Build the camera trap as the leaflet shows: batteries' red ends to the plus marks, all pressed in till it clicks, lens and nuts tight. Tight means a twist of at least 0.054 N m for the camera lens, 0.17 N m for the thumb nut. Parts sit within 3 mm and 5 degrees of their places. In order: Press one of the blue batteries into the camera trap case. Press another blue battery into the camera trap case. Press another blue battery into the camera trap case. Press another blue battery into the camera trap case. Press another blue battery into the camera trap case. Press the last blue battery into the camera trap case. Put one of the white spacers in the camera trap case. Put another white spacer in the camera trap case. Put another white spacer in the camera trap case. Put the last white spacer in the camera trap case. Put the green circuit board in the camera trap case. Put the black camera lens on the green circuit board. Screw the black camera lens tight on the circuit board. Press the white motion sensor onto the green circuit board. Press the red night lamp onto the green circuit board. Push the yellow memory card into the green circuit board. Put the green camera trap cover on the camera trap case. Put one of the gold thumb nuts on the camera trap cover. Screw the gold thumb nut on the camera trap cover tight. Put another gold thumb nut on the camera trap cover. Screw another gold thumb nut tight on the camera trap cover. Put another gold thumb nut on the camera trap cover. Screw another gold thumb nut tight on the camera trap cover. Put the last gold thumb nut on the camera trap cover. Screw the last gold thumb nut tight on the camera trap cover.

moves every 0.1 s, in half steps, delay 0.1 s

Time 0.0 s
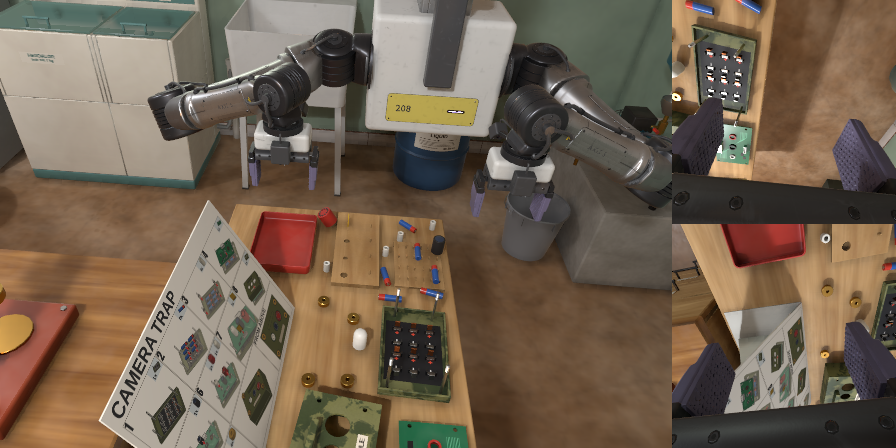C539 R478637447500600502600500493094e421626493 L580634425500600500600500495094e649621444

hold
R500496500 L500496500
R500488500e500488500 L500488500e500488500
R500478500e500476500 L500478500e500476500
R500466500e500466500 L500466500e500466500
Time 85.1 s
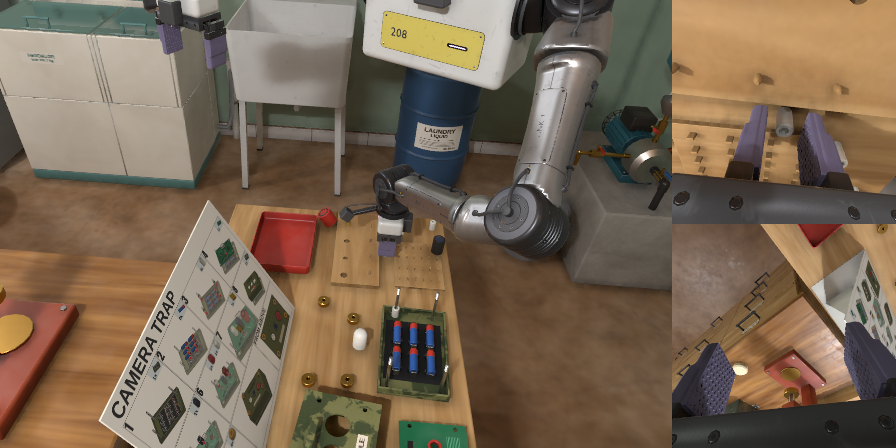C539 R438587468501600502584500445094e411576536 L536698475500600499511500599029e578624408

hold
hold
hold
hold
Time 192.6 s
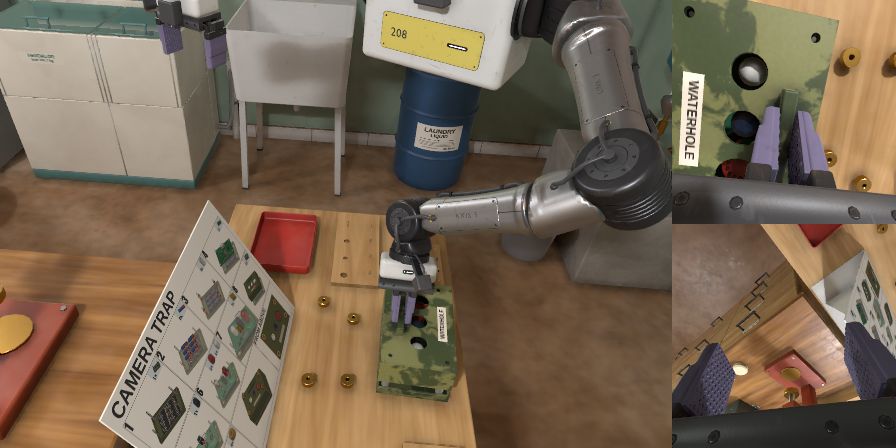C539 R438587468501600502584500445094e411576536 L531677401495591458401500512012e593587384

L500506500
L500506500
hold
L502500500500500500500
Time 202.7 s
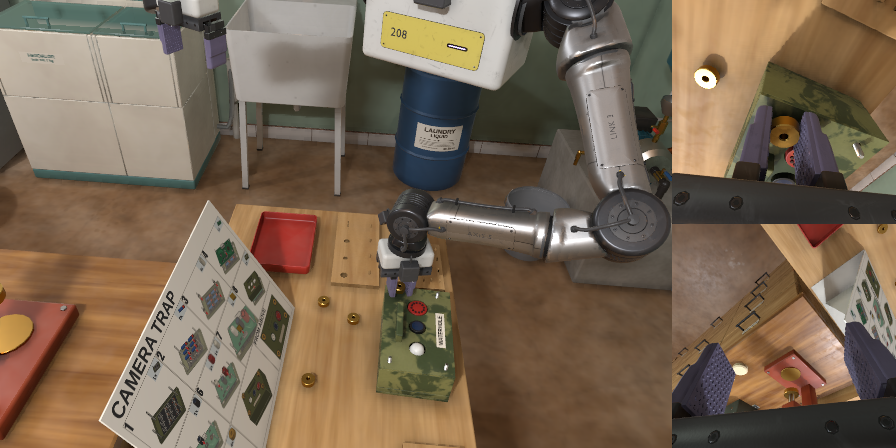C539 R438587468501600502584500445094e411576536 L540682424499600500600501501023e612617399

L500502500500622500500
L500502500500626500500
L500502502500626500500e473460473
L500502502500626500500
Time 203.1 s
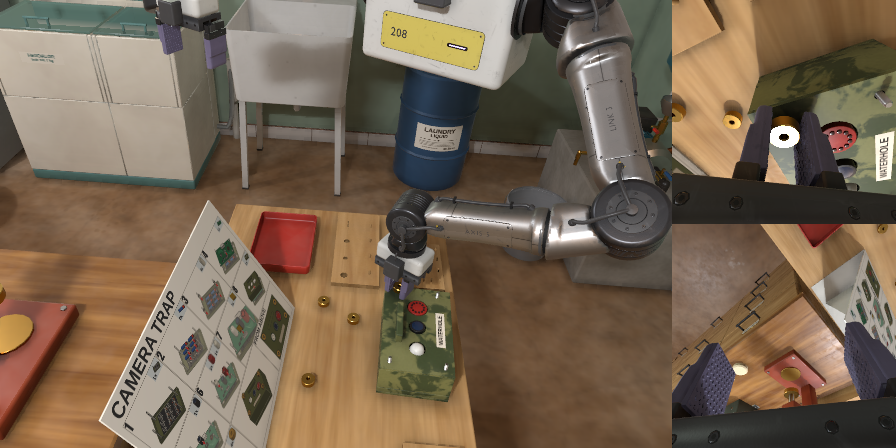C539 R438587468501600502584500445094e411576536 L539682422499600500565501424023e607609393

L500502502500626500500
L500502502500628500500e466458478
L500502502500628500500
L498500502500626500500
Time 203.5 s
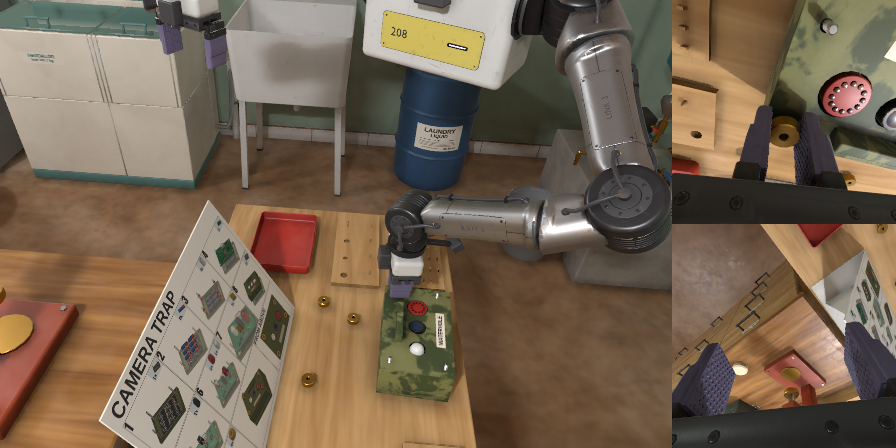C539 R438587468501600502584500445094e411576536 L536682421500600501481501402023e601600388

L500500502500626500500e462456481
L500500500500626500500
L500500500500626500500
L500498500500628500500e455452489
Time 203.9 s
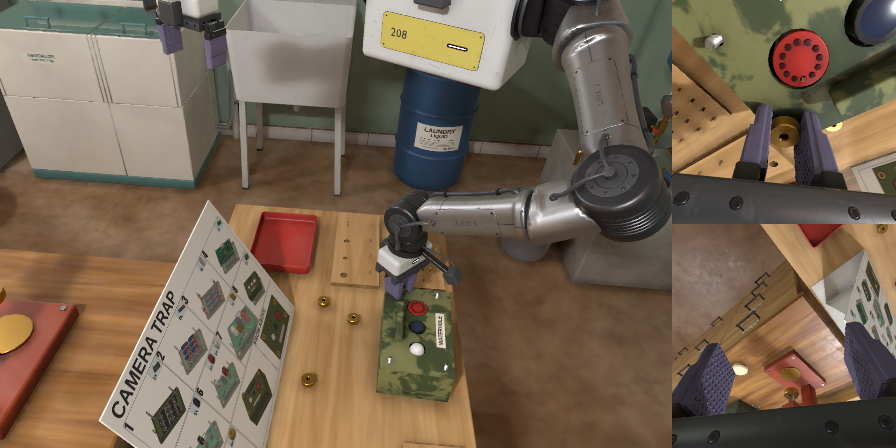C539 R438587468501600502584500445094e411576536 L534683423500600500411501454023e593592385

L500498502500628500500
L500498502500628500500e446448494
L500498502500626500500
L500498502500626500500
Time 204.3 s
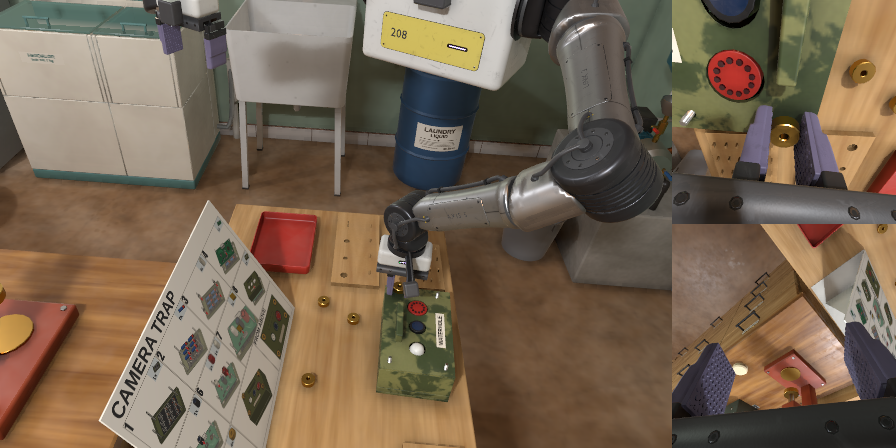C539 R438587468501600502584500445094e411576536 L534683426501600500409501541023e583582384

L500498500500624500500
L500498500500622500500e463466504
L500498500500620500500e481486504
L500498500500620500500e496498502
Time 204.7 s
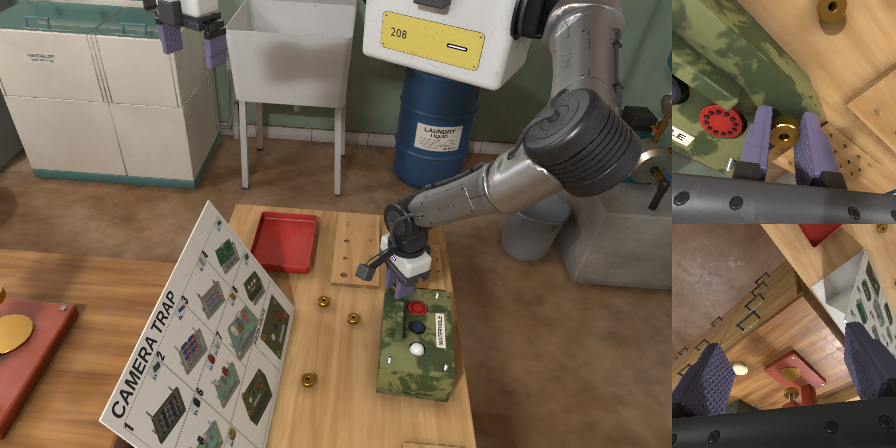C539 R438587468501600502584500445094e411576536 L536683428500600500472501596023e575575385

L498500500500622500500
L498500500500622500515e459470509
L498500500500588500509
hold
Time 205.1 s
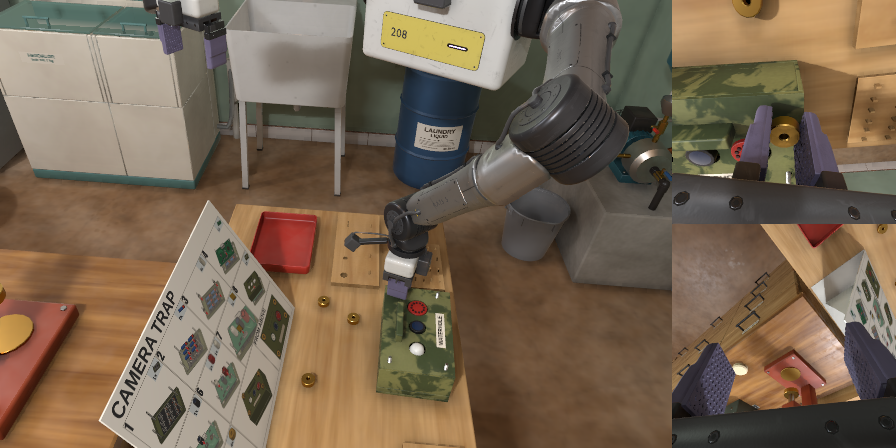C539 R438587468501600502584500445094e411576536 L538683427500600499544500590023e570572386

L498500500500508500500
hold
L500500500
hold
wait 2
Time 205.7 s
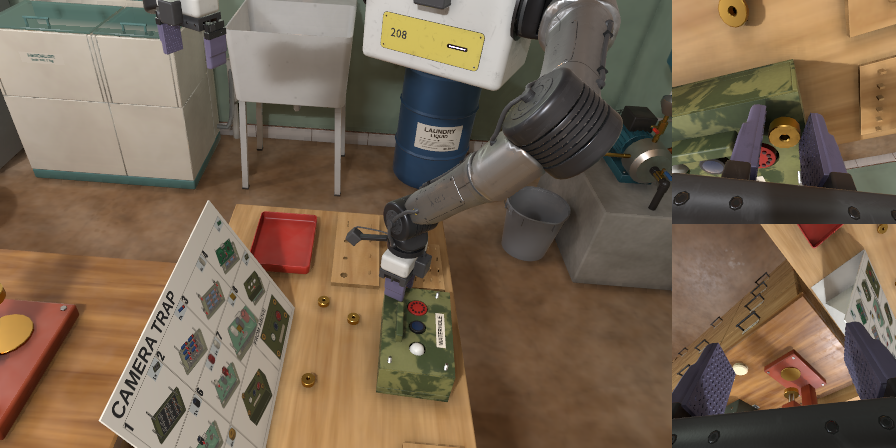C539 R438587468501600502584500445094e411576536 L538683427500600500551500586032e568570387

L498500504500450500500e581562483
L498500504500400500500e647622483
L508502499500374500500e645622497
L506502497500372500500e592580509
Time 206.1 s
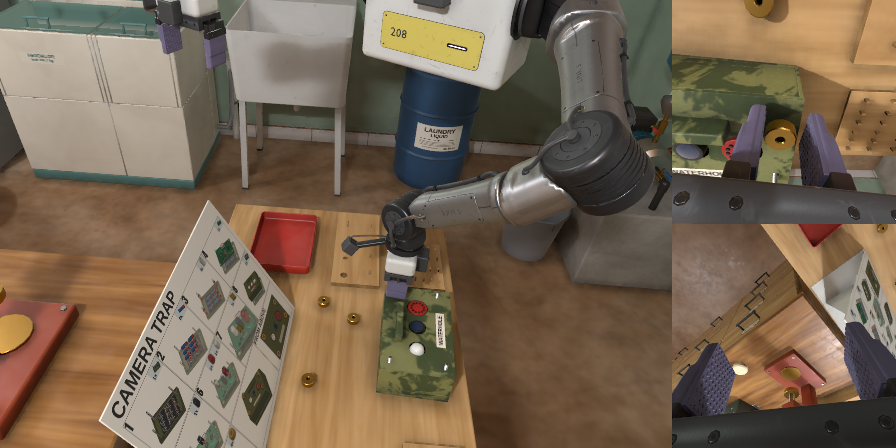C539 R438588468502600502584500445094e411576536 L537683428501600500499500600032e589587384

L498500498500372502500
L498500500498374500500
L502500500500374500500
L502500502500374500500
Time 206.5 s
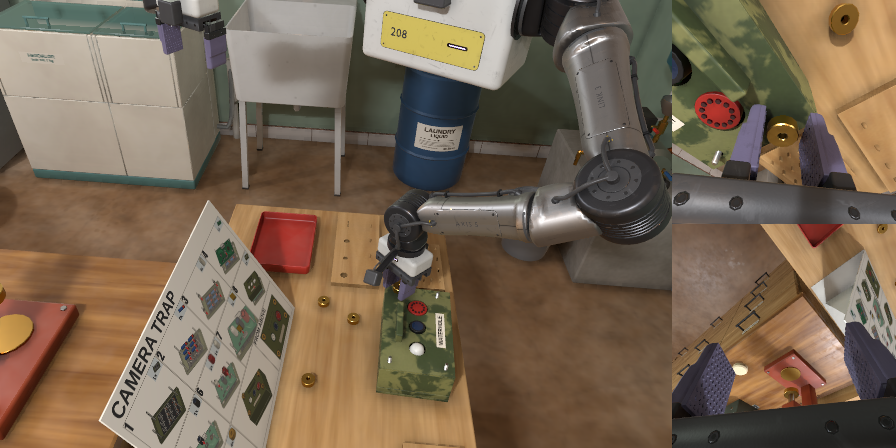C539 R438587468501600502584500445094e411576536 L534682427500600500421500561032e599598387

L500500500500372500500
L500500500500374500500
L500502498500372500500
L500502500498374500500
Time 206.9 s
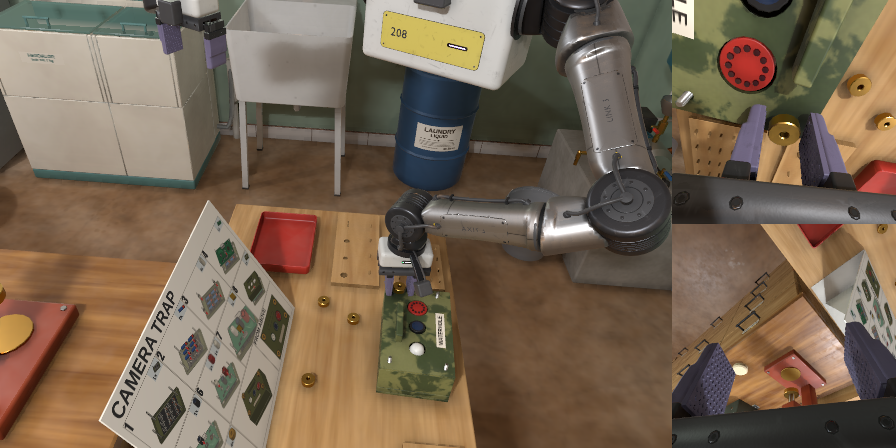C539 R438587468501600502584500445094e411576536 L533682424500600501403500476032e606607392

L500502500500372500500
L500500500500374500500e523536525
L502500500500374500500
L500500500500374500500
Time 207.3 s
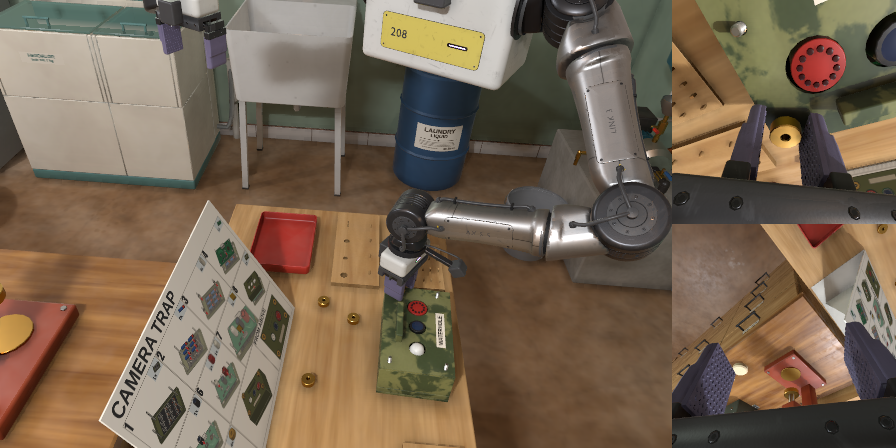C539 R438587468501600502584500445094e411576536 L536682421500600500458500409032e611615397

L500500500500374500500
L500500500500374500500e516536532
L500500500500372500500
L498500500500372500500
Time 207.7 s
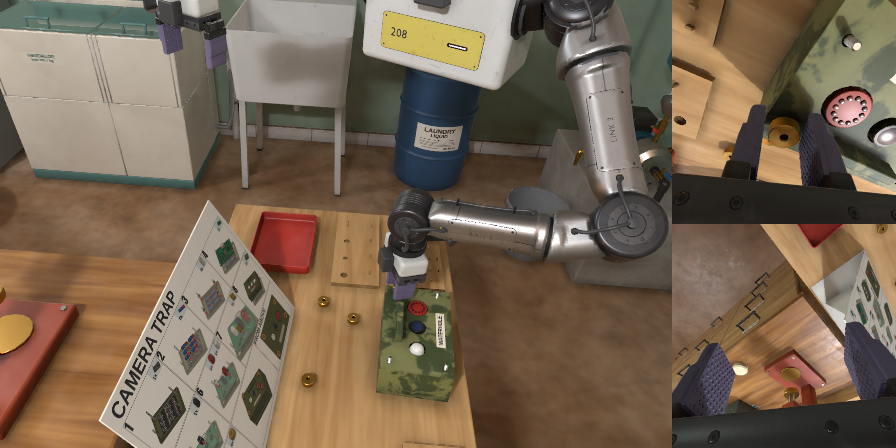C539 R438587468501600502584500445094e411576536 L539682421500600501545501411032e615623404

L498500500500374500500
L500500500500374500500e510534537
L502500500500376500500e508528531
L500498500498378500491
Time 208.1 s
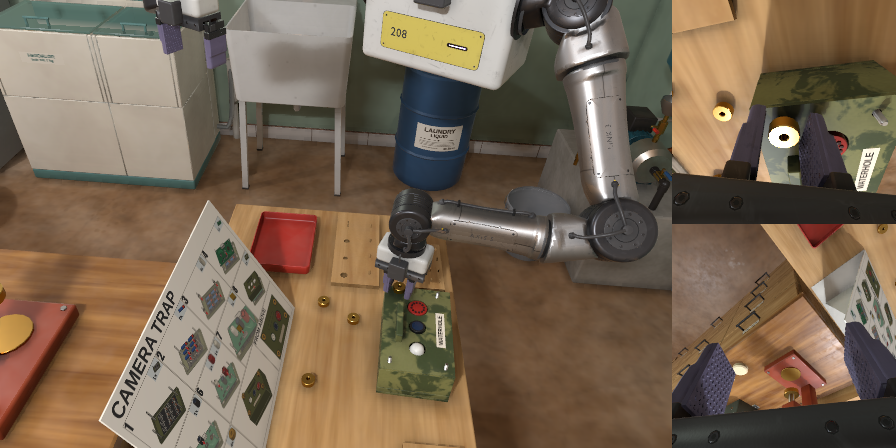C539 R438587468501600502584500445094e411576536 L540682424500600500598501479032e618630412

L498500502500376500500
L500502502500380500486e504538551
L502502500500420500500
L502500498500466500500
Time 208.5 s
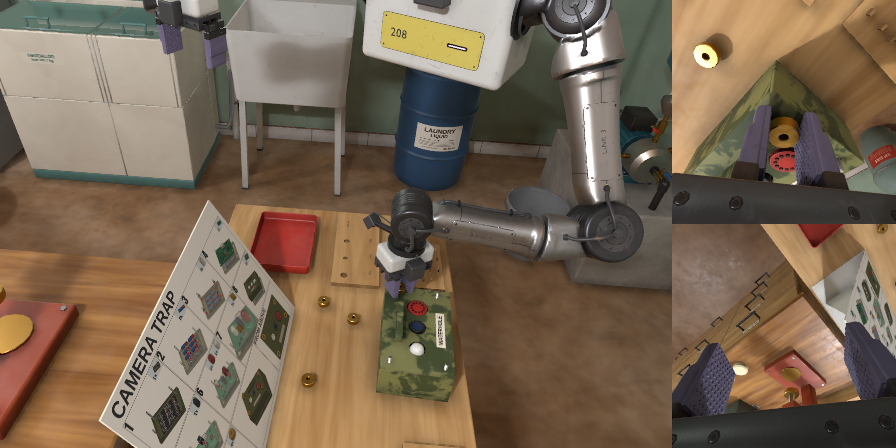C539 R438587468501600502584500445094e411576536 L539682426499600500585500553024e618637421

hold
L502500498498506500493
L502500500498546500504
L502502500500594500500
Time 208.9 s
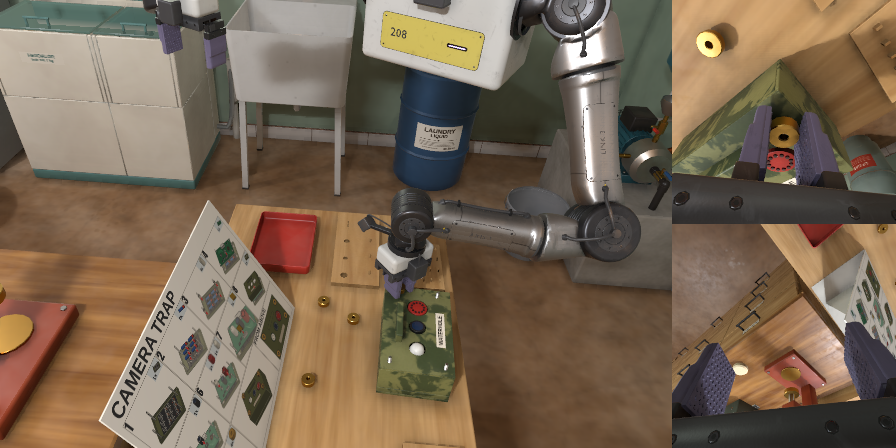C539 R438587468501600502584500445094e411576536 L540682426499600499589501546023e618637420

L500502500500622498500
L500502500500628498500e491454444
L500502500500628500500
L500502502500628500500
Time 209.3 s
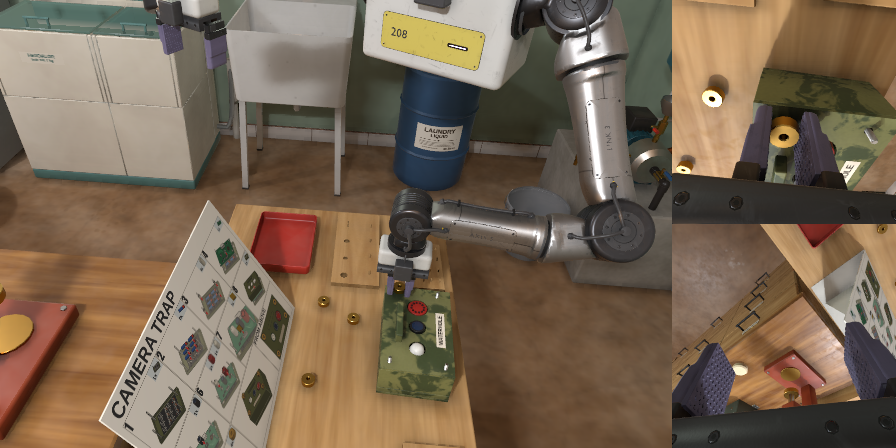C539 R438587468501600502584500445094e411576536 L540682423499600500593501462023e617628410

L500502502500628500500
L500502502500628500500e483458456
L500502502500628500500
L500502502500628500500
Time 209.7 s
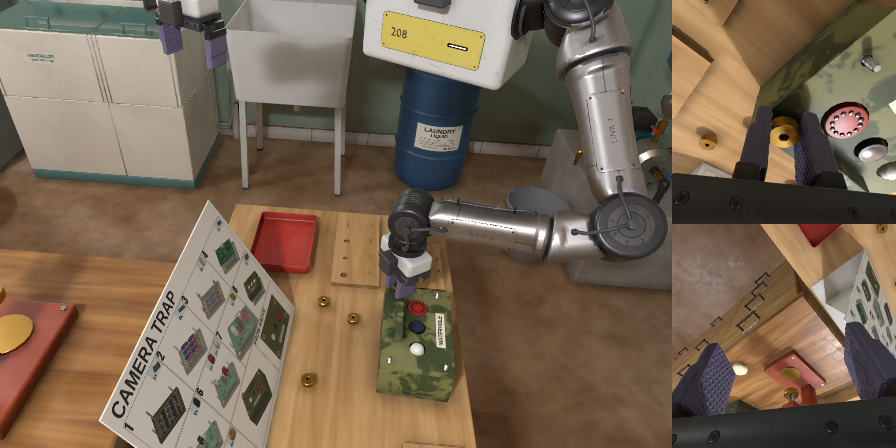C539 R438588468501600502584500445094e411576536 L538682421500600500528500404023e614620401

L498502502500628500500
L498502502500626500500
L498502504500626500500e474458469
L498502504500628500500
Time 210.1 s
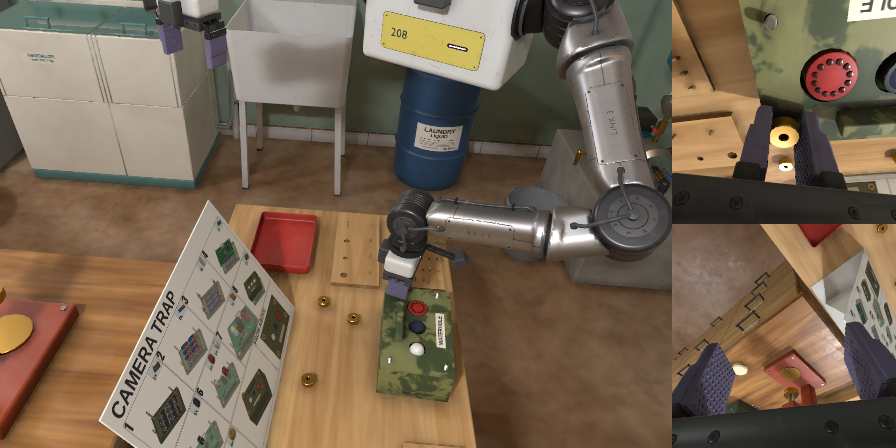C539 R438587468501600502584500445094e411576536 L535682421500600500442500418023e609612395

L498502504500628500500
L500502504500626500500
L500502504500626500500
L500502504500628500500e464456478
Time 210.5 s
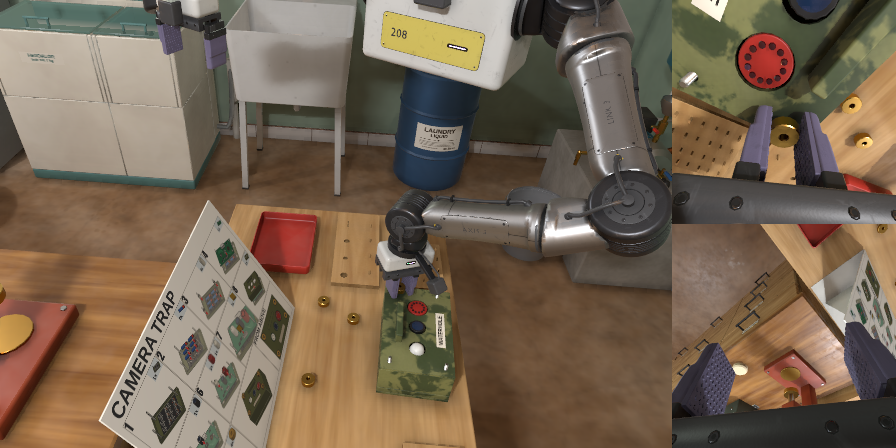C539 R438587468501600502584500445094e411576536 L533682424501600500400500494023e604604390

L500502504500628500500
L499502506500628500500
L502502504500626500500
L502502504500628500500
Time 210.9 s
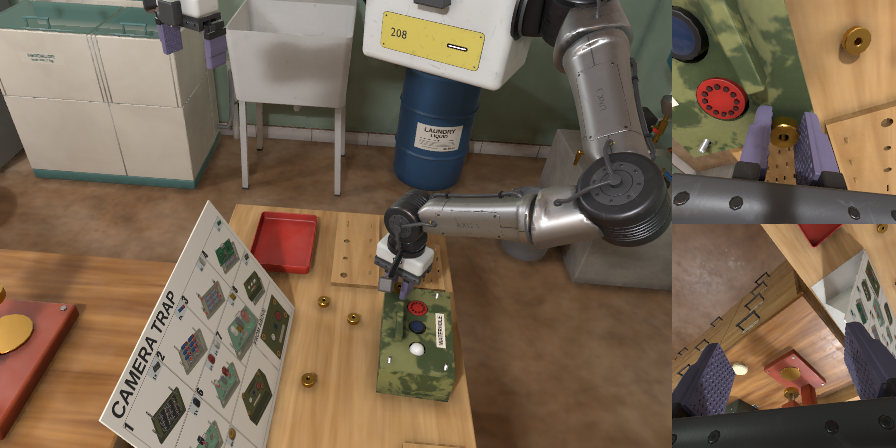C539 R438587468501600502584500445094e411576536 L534682427500600499433501575023e596595386

L502502504500628500500
L502502504500628500500
L502502502500626500500e444448493
L504502502500622500514
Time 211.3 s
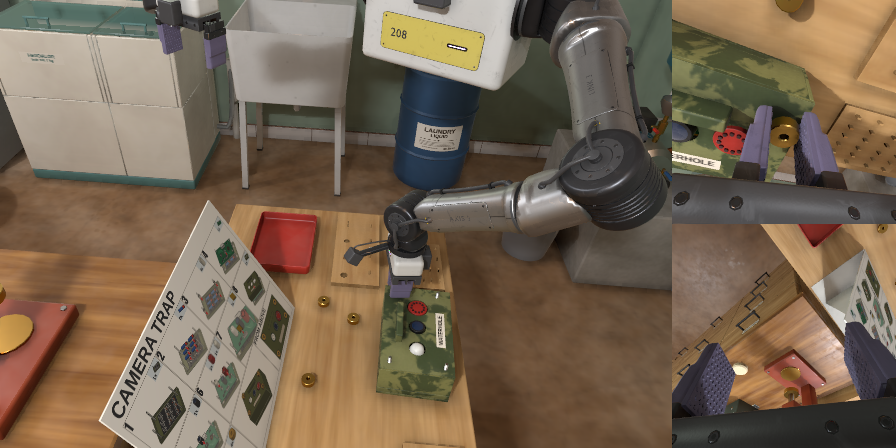C539 R438587468501600502584500445094e411576536 L537683428499600499517501599023e586585384

L504502502500582498509
L504502500500534498500
L502500500500506500500
hold
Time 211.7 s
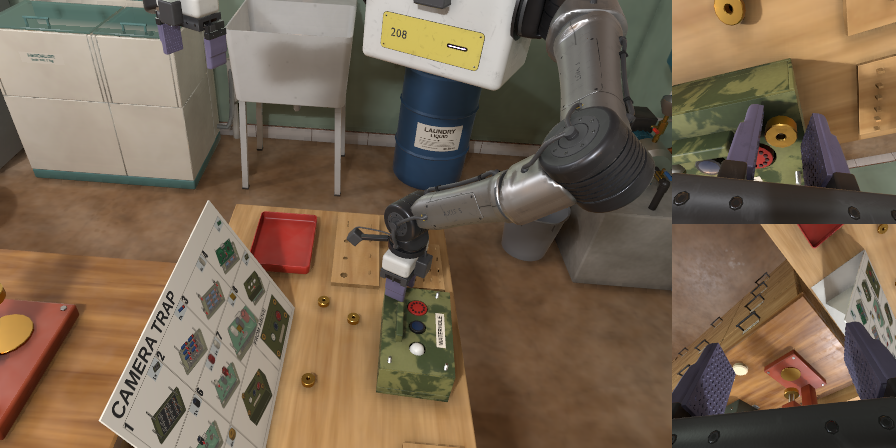C539 R438587468501600502584500445094e411576536 L539683428500600500551500586037e581580384

hold
hold
hold
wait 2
L500500500500450500500
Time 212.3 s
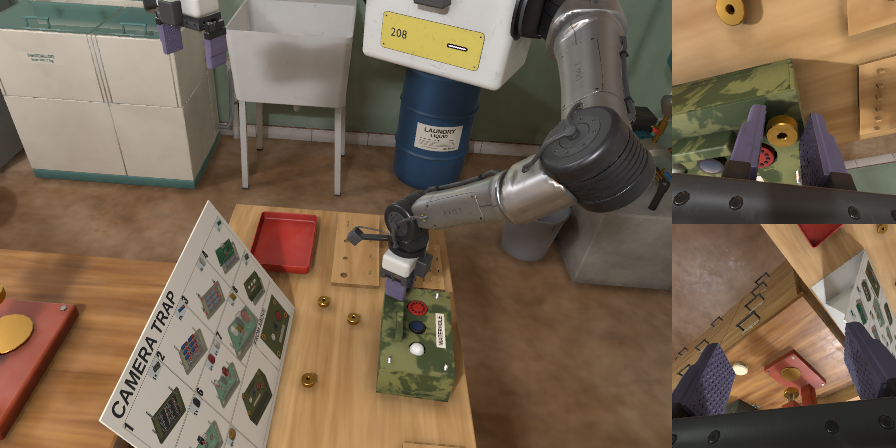C539 R438587468501600502584500445094e411576536 L539683427500600500551500586032e581580384

L500500500500400500500
L502502500500374500500
L500502500500374500500
L498502500500374500500
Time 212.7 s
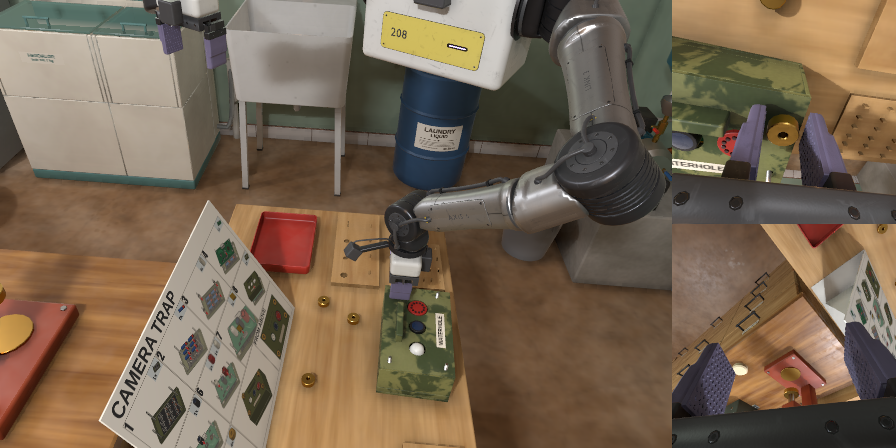C539 R438587468501600502584500445094e411576536 L536683428500600500487500599032e591589385

L498500500500374500500
L500500500500374500500
L500502498500374500500
L500502498500374500500
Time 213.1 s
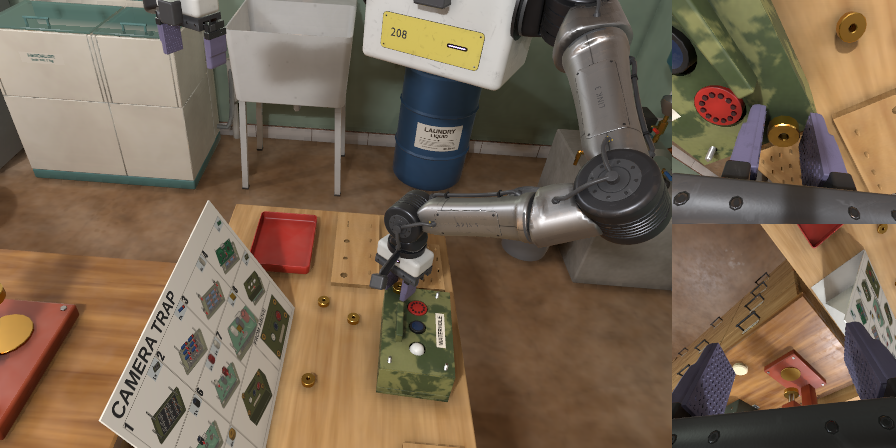C539 R438587468501600502584500445094e411576536 L534683426500600500414500552032e600599388

L500502500498374500500
L500500500498372500500
L500500502500372500500e526536521
L500500500500374500500
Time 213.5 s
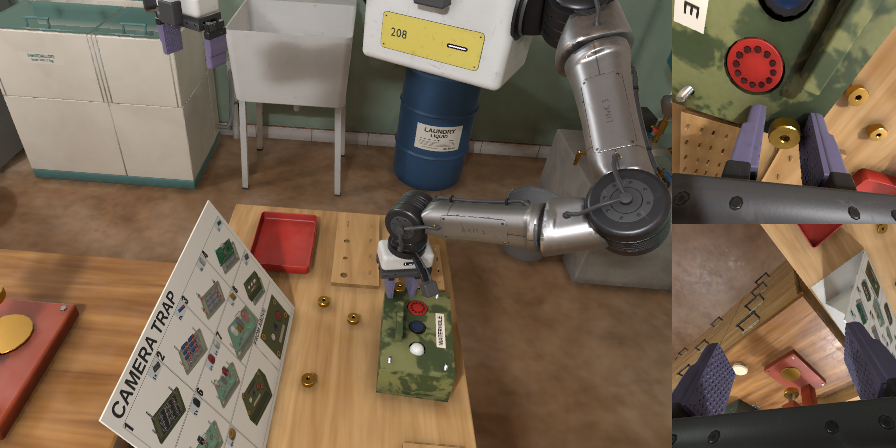C539 R438587468501600502584500445094e411576536 L534683423500600500406500465032e606608392

L500500498500374500500
L500500500500374500500
L500500500500372500500
L498500502500374500500
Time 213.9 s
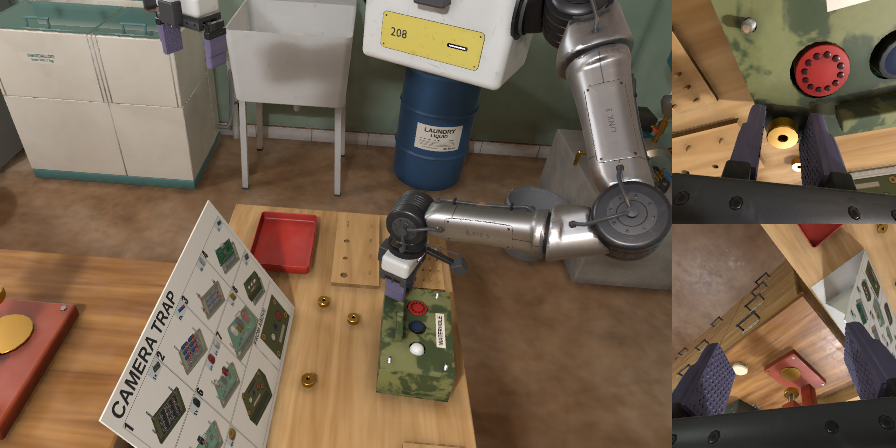C539 R438587468501600502584500445094e411576536 L536683421500600501469501405032e612616398

L498500500500374500500
L500500502500374500500e516536532
L500500502498372500500
L500500502498374500500
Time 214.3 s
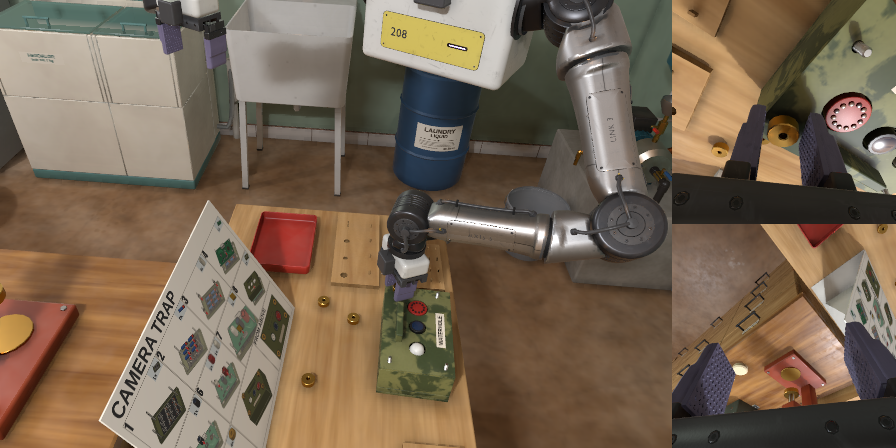C539 R438587468501600502584500445094e411576536 L539683421500600501555501416032e615624405

L500500502500374500491
L502502500500374500500e513538544
L502502500500380500486
L502502500500422500500
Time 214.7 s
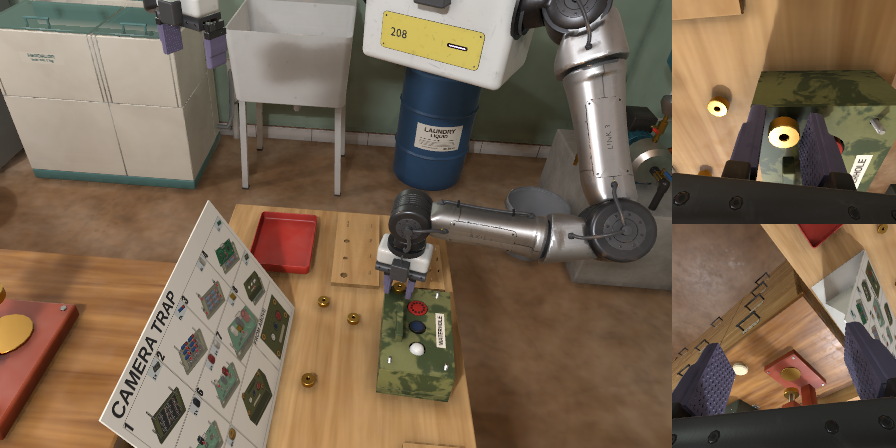C539 R438587468501600502584500445094e411576536 L540683424500600500600500490031e618632414

hold
L502502500498496500500
L502502500498510500500
L502502500500552500492
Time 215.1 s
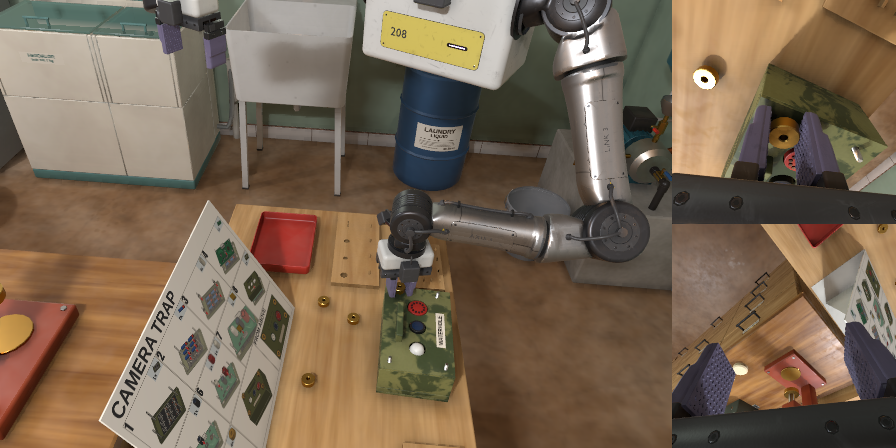C539 R438587468501600502584500445094e411576536 L540683425499600500599501514024e618633416

L502500500500596500500
L502500500500622500500e490458450
L502500500500628500500
L502500500500628500500
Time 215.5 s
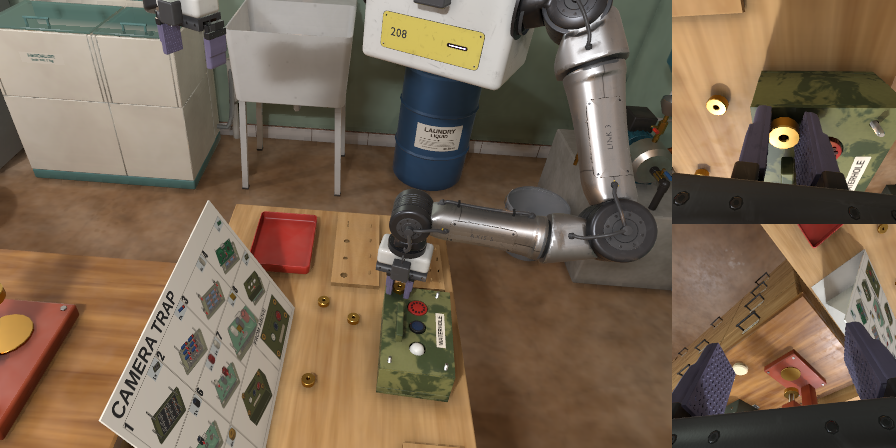C539 R438587468501600502584500445094e411576536 L540683423499600500586501450024e616626407

L500502500500626500500
L500500500500626500500e479456459
L500500500500626500500
L500500500500628500500
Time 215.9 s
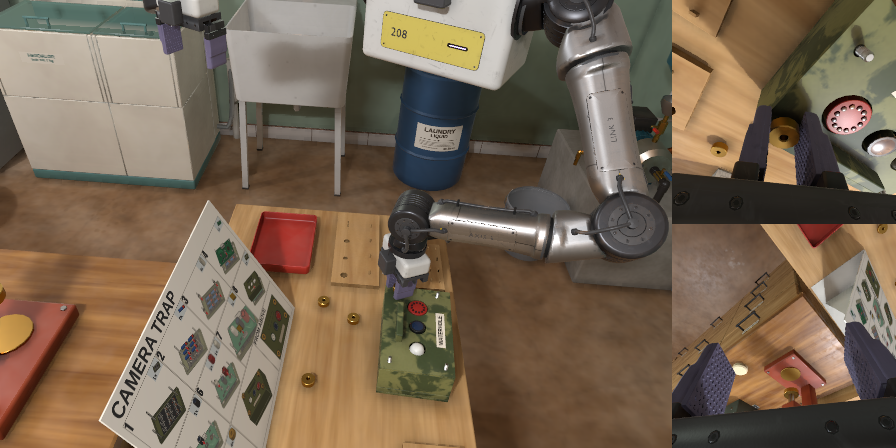C539 R438587468501600502584500445094e411576536 L538683421500600501515501401024e613618399

L500500500498628500500
L500500502498628500500
L500500502500626500500e471458470
L500500502500626500500
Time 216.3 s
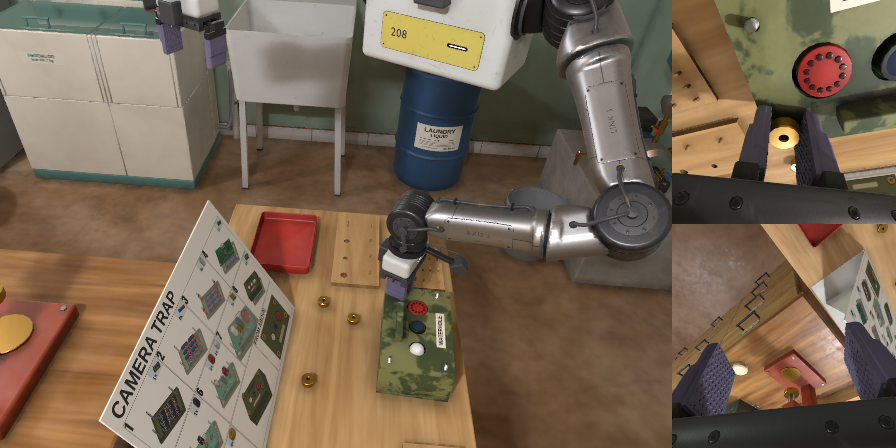C539 R438587468501600502584500445094e411576536 L535683422500600500431500427024e608610393

L500500502500626500500
L500500502500628500500
L502500504500628500500
L502500504500626500500e462454479
